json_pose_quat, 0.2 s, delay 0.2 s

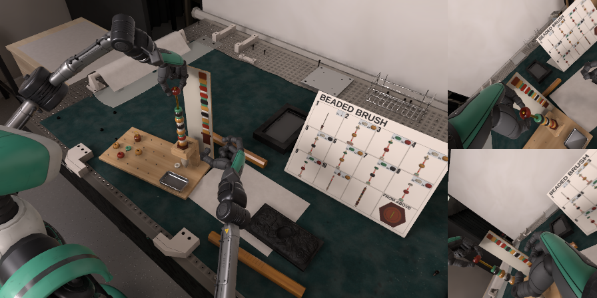R 568 -154 1075, 13 99 0, 99 -13 0, 28, tips 16 17 107, 16 77 108, 6 44 74, -10 40 66, -22 39 60. L 591 10 1161, 0 0 -100, -99 13 0, 11, tips 15 -29 124, 15 -66 125, 7 -45 63, -10 -42 56, -22 -41 51. Base. Camera 116 -598 1706, 52 47 -72, 66 -75 -1
{"right": {"position": [0.568, -0.154, 1.075], "rotation": [0.467, -0.531, -0.466, -0.531], "gripper": 0.028, "thumb": [0.016, 0.017, 0.107], "index": [0.016, 0.077, 0.108], "middle": [0.006, 0.044, 0.074], "ring": [-0.010, 0.040, 0.066], "little": [-0.022, 0.039, 0.060]}, "left": {"position": [0.591, 0.010, 1.161], "rotation": [0.002, -0.661, 0.750, -0.001], "gripper": 0.011, "thumb": [0.015, -0.029, 0.124], "index": [0.015, -0.066, 0.125], "middle": [0.007, -0.045, 0.063], "ring": [-0.010, -0.042, 0.056], "little": [-0.022, -0.041, 0.051]}, "base": [0.000, 0.000, 0.000]}

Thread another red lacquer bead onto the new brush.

{"right": {"index": [0.017, 0.077, 0.108], "middle": [0.007, 0.044, 0.074], "little": [-0.021, 0.039, 0.060]}, "left": {"position": [0.592, 0.010, 1.161], "gripper": 0.015, "thumb": [0.015, -0.027, 0.124], "index": [0.015, -0.069, 0.125], "little": [-0.021, -0.040, 0.051]}}
